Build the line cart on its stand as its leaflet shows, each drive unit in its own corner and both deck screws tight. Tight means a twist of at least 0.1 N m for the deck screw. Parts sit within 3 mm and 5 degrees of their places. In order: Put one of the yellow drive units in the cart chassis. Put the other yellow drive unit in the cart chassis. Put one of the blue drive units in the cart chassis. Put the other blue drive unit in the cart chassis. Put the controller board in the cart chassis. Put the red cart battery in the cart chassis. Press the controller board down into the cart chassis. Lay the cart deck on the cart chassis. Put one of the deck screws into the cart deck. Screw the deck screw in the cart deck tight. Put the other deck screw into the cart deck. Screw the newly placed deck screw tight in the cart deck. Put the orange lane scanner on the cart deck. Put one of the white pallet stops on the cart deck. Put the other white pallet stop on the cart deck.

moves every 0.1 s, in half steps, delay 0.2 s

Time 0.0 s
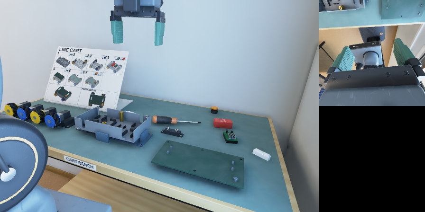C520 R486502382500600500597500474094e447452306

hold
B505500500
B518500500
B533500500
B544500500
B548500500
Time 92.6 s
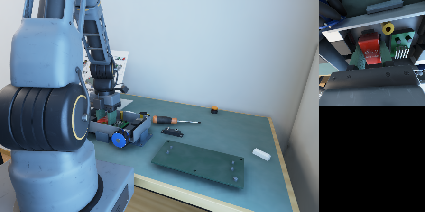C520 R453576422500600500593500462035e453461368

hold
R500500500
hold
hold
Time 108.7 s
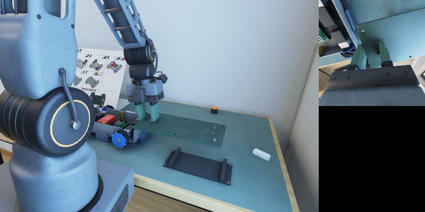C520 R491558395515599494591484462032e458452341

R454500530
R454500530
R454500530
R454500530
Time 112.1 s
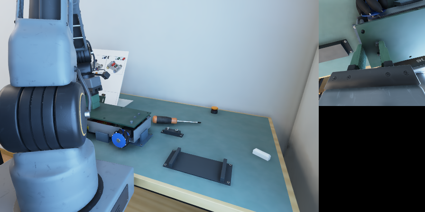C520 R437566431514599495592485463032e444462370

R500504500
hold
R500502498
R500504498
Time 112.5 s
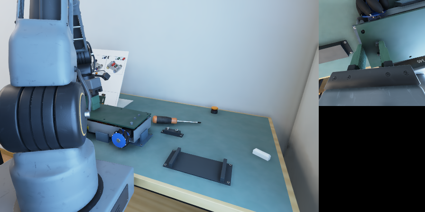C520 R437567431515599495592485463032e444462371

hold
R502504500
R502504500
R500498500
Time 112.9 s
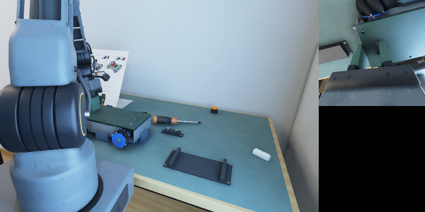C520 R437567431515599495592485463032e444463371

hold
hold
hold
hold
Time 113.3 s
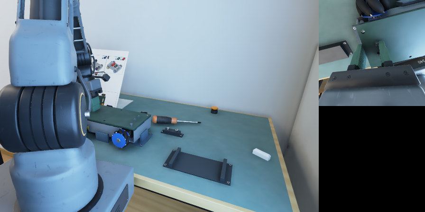C520 R437567431514599495592485463032e444463371

hold
R502500500
hold
R502502500
hold
R502504500
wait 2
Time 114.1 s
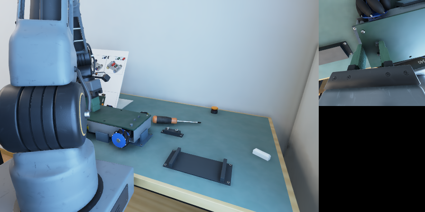C520 R437568431515599495591484463032e444463372

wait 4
R502502498500500500515
R502500498500500500510
hold
hold
hold
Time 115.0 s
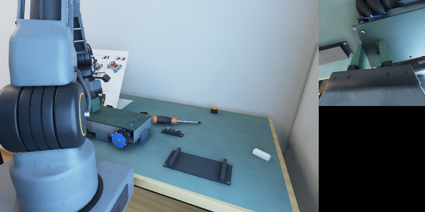C520 R437568431514599495592485463032e444463371

hold
hold
R498488500
R498472500
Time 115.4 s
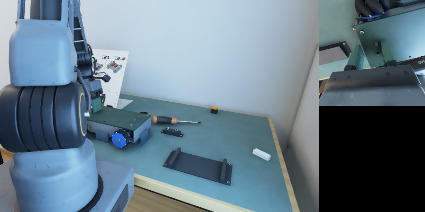C520 R437568431514599495591485463042e444463371

R507462495502500502500
R520460488501500504500
R535468480501500506500
R546482474503500508500
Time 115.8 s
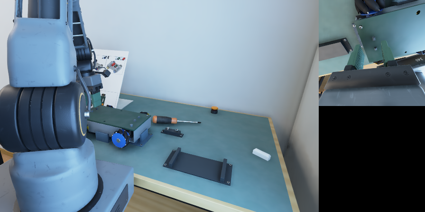C520 R439561429513599495592486463042e446460366

R552490472503500508500
R552490472503500508500
R550488470503500510500
R548488470503500510500
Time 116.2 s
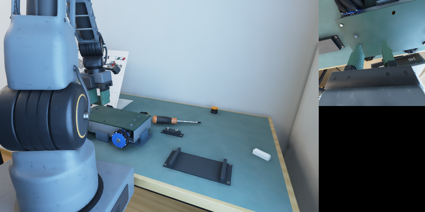C520 R450558423506600498592494462042e451456358

R539492477503500506500
R528494485501500504500
R515496494
hold
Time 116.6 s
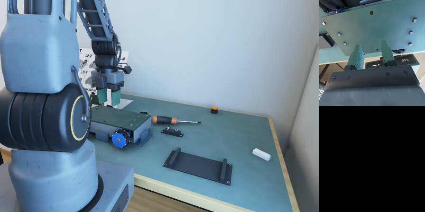C520 R458556418500600500593500463042e454454351

R500500500
hold
R502500500500500500482
R516502500
R532502502
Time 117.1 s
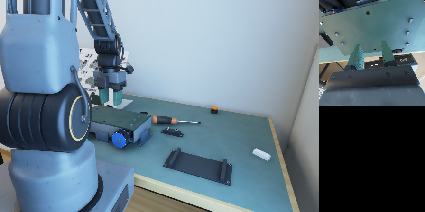C520 R459555418500600500593500463042e455454351

R550504504
R566506504
R572506505
R572506505
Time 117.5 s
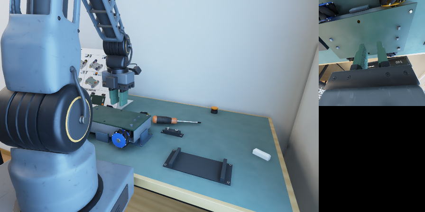C520 R470556419499600500593500463024e457454353

R572504505
R572506503
R572506503
R570506503
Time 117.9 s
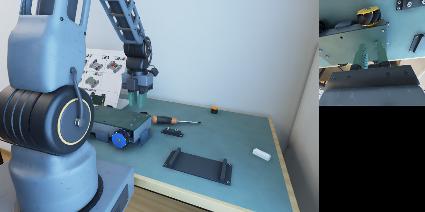C520 R486558420499600500593501463024e463456357

R570506503
R572508505
R566518506
R556534505
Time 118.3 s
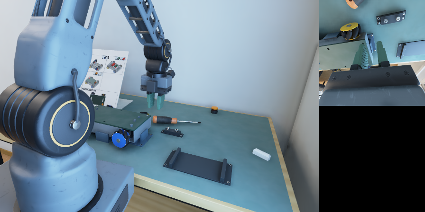C520 R502559420499600500593501463024e469459361

R534550502
R514562502
R504554502
R500538500
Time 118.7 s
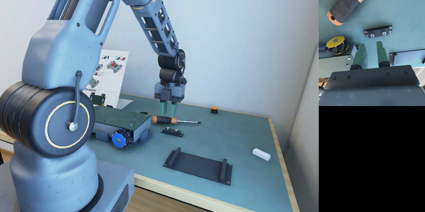C520 R510570421499600500593500463024e476464367

R500520500
hold
hold
hold
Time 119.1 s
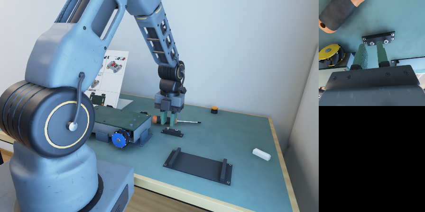C520 R510575421500600500593500463024e478466370

R498504500
R500508500
R500510500
R500512500
R498514500500502500500
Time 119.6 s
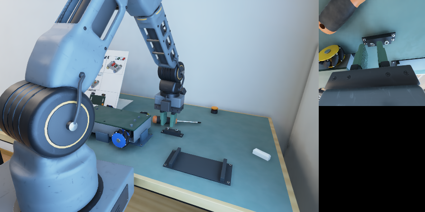C520 R510576421500600500593500463024e478467371

R498514500
R500512500
R500510500
hold
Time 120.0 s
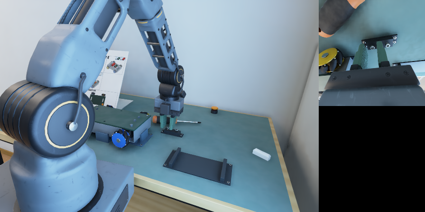C520 R510579421500600500592500462024e479468372

hold
hold
R502500498500500500476
hold
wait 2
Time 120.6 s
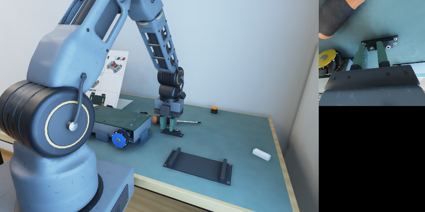C520 R510580421500600500592500462024e479468372

hold
hold
hold
hold
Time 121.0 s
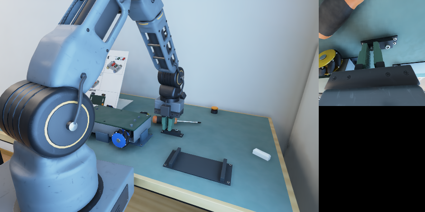C520 R510580421500600500592500462010e479468372

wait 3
R500496498
R500492498
R500488500
R500486500
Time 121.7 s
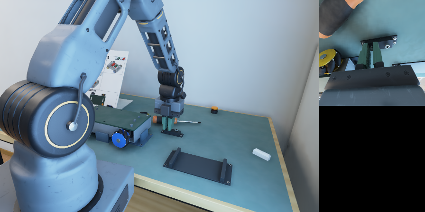C520 R510579421500600500592500462009e479468372

R500484500
R500486500
R500488500
R500492500
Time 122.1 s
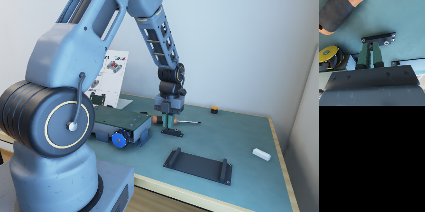C520 R510576421500600500592500462009e478466370

R500496500
hold
hold
R500484500
R502466500
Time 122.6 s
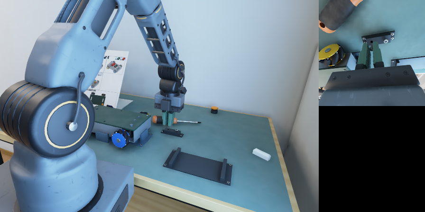C520 R510575421500600500592500462009e478466370

R500450500
R496442501
R479446505
R459462509
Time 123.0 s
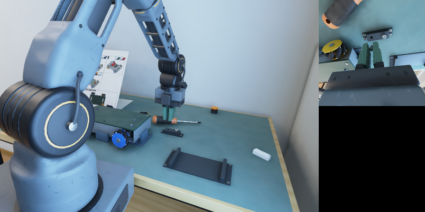C520 R510566421500600500592500462009e474462365

R442480513
R436494514
R434500514
R434500514
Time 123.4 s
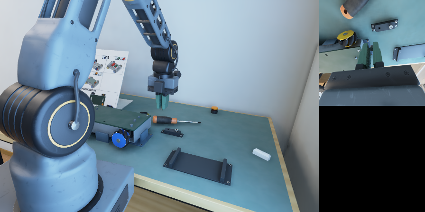C520 R500559423500600500592500462009e468459362

R431500515
R433500516
R433500516
R431500515
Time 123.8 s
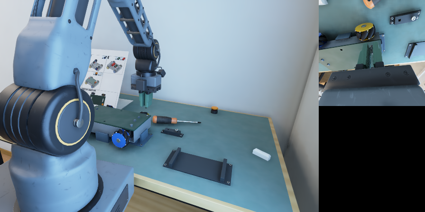C520 R485559426500600500592500462009e463458362

R431500515
R436502514
R454508510
R475514505
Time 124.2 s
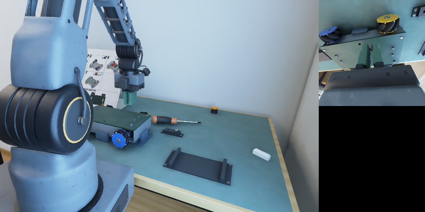C520 R470559430500600500592500462009e458458364

R490512503
hold
R500500500
hold
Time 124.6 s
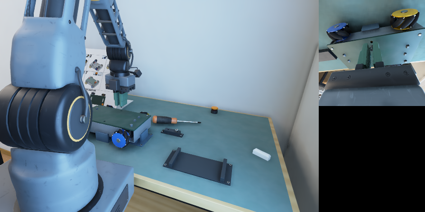C520 R465562431500600500592500462009e457459365

hold
R500502500
R502504500
R502506500
R502508500
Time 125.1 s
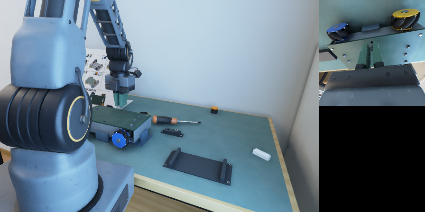C520 R465562431500600500592500462009e457459365

R500510500
R500508502
R500506502
R500506500
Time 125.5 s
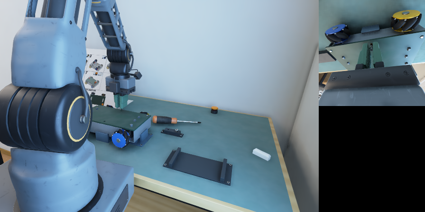C520 R465564431500600500592500462009e457460367

hold
hold
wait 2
R502502500
hold
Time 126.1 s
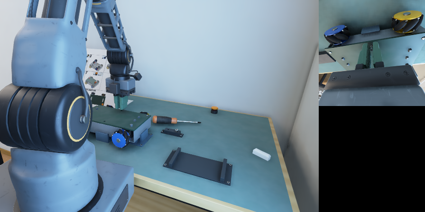C520 R465565431500600500592500462009e457460367

R500502500
R500504500
hold
R500504502
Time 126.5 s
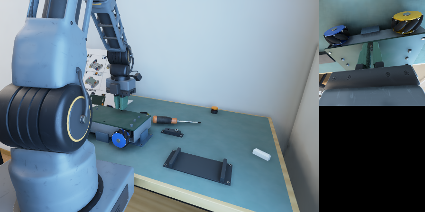C520 R465565431500600500592500462009e458460368

hold
R500502502502500498500
R502504500
R500500500500500500500
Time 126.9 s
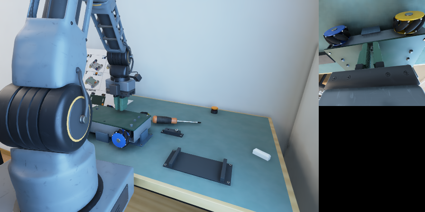C520 R465566431500600500592500462009e457460368

hold
hold
hold
hold
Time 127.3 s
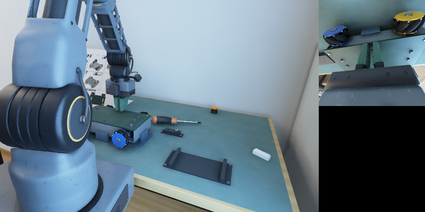C520 R465566431500600500592500462009e457460368

hold
R502500500500500500506
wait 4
R500500500
hold
hold
R500500500500504500500
R500500500500514500500
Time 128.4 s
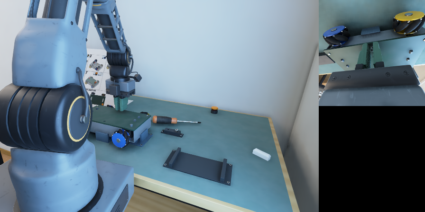C520 R465566431500600500592500462010e457460368

R500500500500524500500
R500500500500530500500
R500500500500530500500
R500500500500530500500
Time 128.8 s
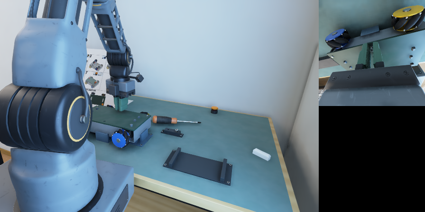C520 R465566431500600500585500447010e457460368

R500500500500530500500
R500500500500530500500
R500500500500530500500
R500500500500530500500
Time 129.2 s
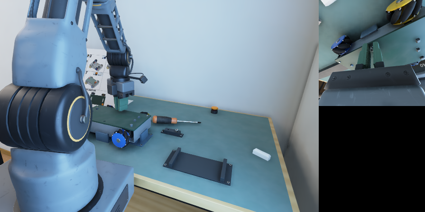C520 R465566431500600500570500429010e457460368

R500500500500530500500
R500500500500530500500
R500500500500530500500
R500500500500530500500
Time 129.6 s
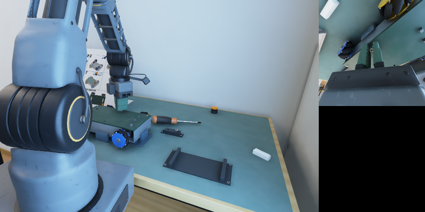C520 R465566431500600500552500414010e457460368

R500500500500530500500
R500500500500528500500
R500500500500528500500
R500500500500530500500
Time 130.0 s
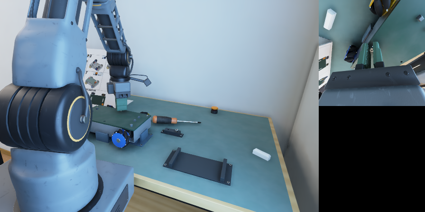C520 R465566431500600500531500405010e457460368

R500500500502526500500
R500500500502514500500
R500500500500504500500
hold
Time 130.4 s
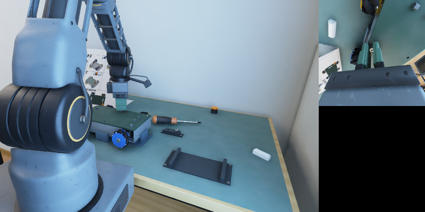C520 R465566431500600501513501401010e457460368

hold
R500500500500508500500
R500500500500536500500
R500500500500560500500
R500500500500568500500
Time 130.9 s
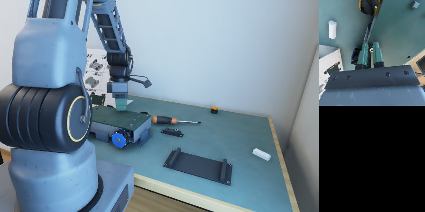C520 R465566431500600501507501400010e457460368

R500500500500570500500
R500500500500572500500
R500500500500570500500
R500500500500570500500
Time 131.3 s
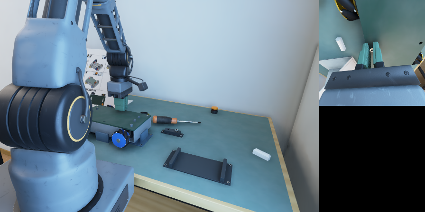C520 R465566431500600500455500411010e457460368

R500500500500570500500
R500500500500560500500
R500500500500534500500
hold
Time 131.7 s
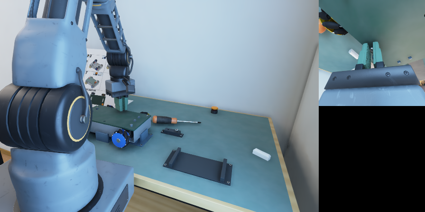C520 R465566431501600500416500445010e457460368

hold
R500500500500500500514
R500500500500500500508
hold
hold
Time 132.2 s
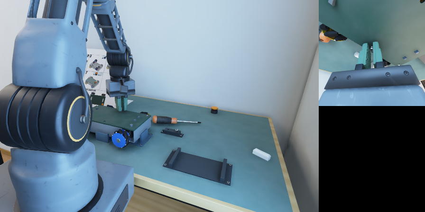C520 R465566431501600500411501454010e457460368

hold
R500500500500500500496
hold
hold
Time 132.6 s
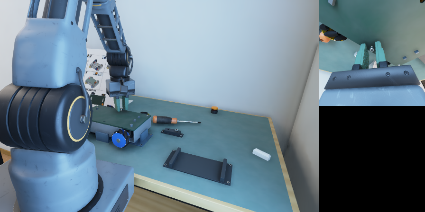C520 R465566431501600500411501454019e457461368

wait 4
R500500500500486500500
R500500500500440500500
R500500500500400500500
R502500500500386500500
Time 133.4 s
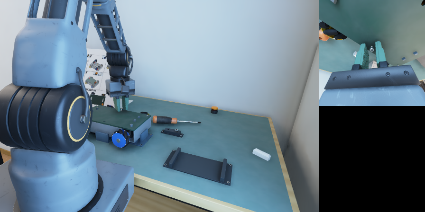C520 R465566431501600500423501437019e457461368

R502500500500382500500
R500500500500384500500
R500500500500384500500
R500500500500384500500
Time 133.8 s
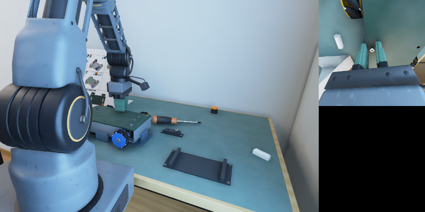C520 R465566431500600501500501400019e457460368

R500498500500384498500
R500498500500382498500
R500500500500384500500
R500500500498384500500
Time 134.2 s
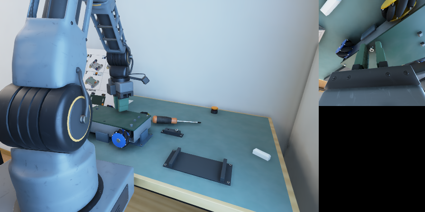C520 R465566431501600501579500438019e457460368

R500500500498384500500
R498500500500382500500
R500500500500398500500
R500500500500444500500
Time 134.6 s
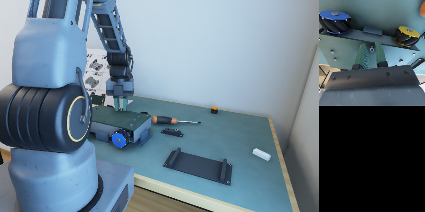C520 R465566431500600501597500523019e458460368

R500500500500482500500
R500500500
hold
hold
